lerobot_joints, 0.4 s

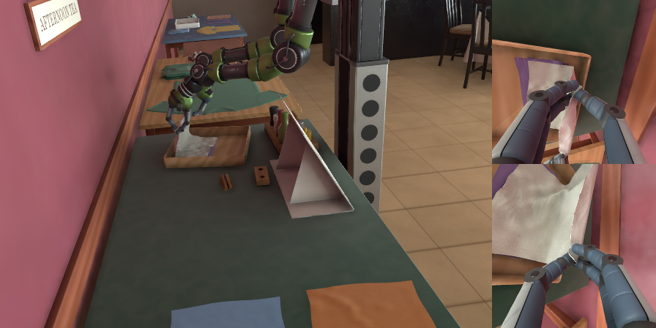R joints 16 0 82 16 -82 -44, 534 -229 127, 63 46 -62, 64 14 76, 0, tips 0 -4 145, 12 5 147, -12 3 147. L joints -31 10 73 -32 -37 -138, 574 -26 140, 22 -4 -97, 97 -13 23, 0, tips 0 6 145, 12 -1 147, -12 -3 148. Torso joints 840. Base. Camera 469 1630 743, -8 -90 -42, -99 12 -7
{"right_j1.pos": 15.8, "right_j2.pos": -0.3, "right_j3.pos": 81.9, "right_j4.pos": 16.0, "right_j5.pos": -81.8, "right_j6.pos": -43.6, "right_grip.pos": 0, "right_thumb_x.pos": 0.0, "right_thumb_y.pos": -3.8, "right_thumb_z.pos": 145.1, "right_index_x.pos": 11.5, "right_index_y.pos": 5.2, "right_index_z.pos": 146.7, "right_middle_x.pos": -11.5, "right_middle_y.pos": 3.0, "right_middle_z.pos": 146.8, "left_j1.pos": -31.4, "left_j2.pos": 9.9, "left_j3.pos": 73.4, "left_j4.pos": -31.9, "left_j5.pos": -36.7, "left_j6.pos": -138.4, "left_grip.pos": 0, "left_thumb_x.pos": 0.0, "left_thumb_y.pos": 5.8, "left_thumb_z.pos": 145.3, "left_index_x.pos": 11.5, "left_index_y.pos": -1.4, "left_index_z.pos": 146.7, "left_middle_x.pos": -11.5, "left_middle_y.pos": -2.6, "left_middle_z.pos": 147.8, "t1.pos": 840.4, "forward.pos": 0.0, "left.pos": 0.0, "turn_left.pos": 0.0}

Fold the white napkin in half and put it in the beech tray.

{"right_j1.pos": 15.7, "right_j2.pos": 1.6, "right_j3.pos": 77.4, "right_j4.pos": 16.1, "right_j5.pos": -79.2, "right_j6.pos": -44.2, "right_grip.pos": 0, "right_thumb_x.pos": 0.0, "right_thumb_y.pos": 15.4, "right_thumb_z.pos": 134.1, "right_index_x.pos": 11.5, "right_index_y.pos": -11.0, "right_index_z.pos": 139.2, "right_middle_x.pos": -11.5, "right_middle_y.pos": -11.8, "right_middle_z.pos": 138.3, "left_j1.pos": -31.1, "left_j2.pos": 11.8, "left_j3.pos": 68.3, "left_j4.pos": -34.1, "left_j5.pos": -33.8, "left_j6.pos": -135.8, "left_grip.pos": 0, "left_thumb_x.pos": 0.0, "left_thumb_y.pos": -13.8, "left_thumb_z.pos": 134.4, "left_index_x.pos": 11.5, "left_index_y.pos": 15.2, "left_index_z.pos": 138.0, "left_middle_x.pos": -11.5, "left_middle_y.pos": 15.1, "left_middle_z.pos": 138.3, "t1.pos": 840.4, "forward.pos": 0.0, "left.pos": 0.0, "turn_left.pos": 0.0}
